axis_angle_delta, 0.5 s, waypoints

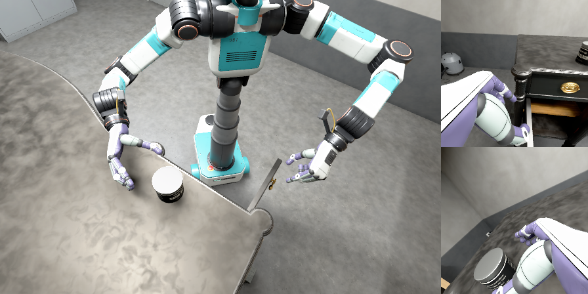R 477 -369 1085, 61 73 -32, 77 -64 0, 93, tips 15 -10 122, 21 103 119, 4 105 123, -13 105 119, -28 101 98. L 530 44 1024, -23 -58 -78, -93 37 0, 26, tips 15 -16 122, 15 -78 123, 6 -36 87, -8 -31 78, -18 -32 70. Camera 796 -270 1630, -53 17 -83, 21 98 7

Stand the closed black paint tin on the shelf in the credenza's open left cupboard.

right position: 0.2 0.2 -1.4; rotation: -0.40 0.54 -0.74 0.1
left position: -0.1 3.4 -2.7; rotation: -0.14 0.43 -0.89 1.1; gripper: 0.7; thumb: 0.0 -1.1 0.0; index: 0.1 1.8 -0.1; middle: 0.0 0.0 0.0; ring: 0.0 0.1 -0.1; little: 0.0 0.0 0.0
